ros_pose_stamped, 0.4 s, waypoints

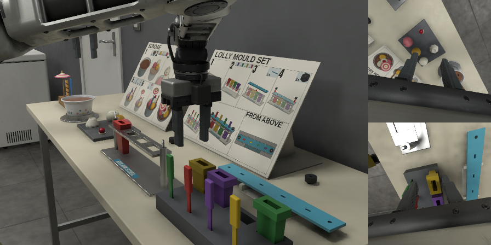R 420 -179 136, 0 0 -100, 100 -4 0, 49. L 400 362 262, 1 0 -100, -62 78 -1, 46. Base. Camera 12 -776 374, 53 80 -27, 84 -55 -1
right_pose: {position: {x: 0.4204, y: -0.1787, z: 0.1360}, orientation: {x: -0.723, y: -0.691, z: 0.000, w: 0.000}}
right_gripper: {position: 0.0487}
left_pose: {position: {x: 0.3996, y: 0.3621, z: 0.2615}, orientation: {x: -0.330, y: 0.944, z: -0.003, w: 0.002}}
left_gripper: {position: 0.0461}
base: {forward: 0.0000, left: 0.0000, turn_left: 0.000}

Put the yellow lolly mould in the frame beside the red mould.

right_pose: {position: {x: 0.4225, y: -0.2078, z: 0.1203}, orientation: {x: -0.723, y: -0.691, z: 0.002, w: -0.001}}
left_pose: {position: {x: 0.3996, y: 0.3621, z: 0.2613}, orientation: {x: -0.330, y: 0.944, z: -0.002, w: 0.002}}
base: {forward: -0.0002, left: 0.0000, turn_left: 0.000}
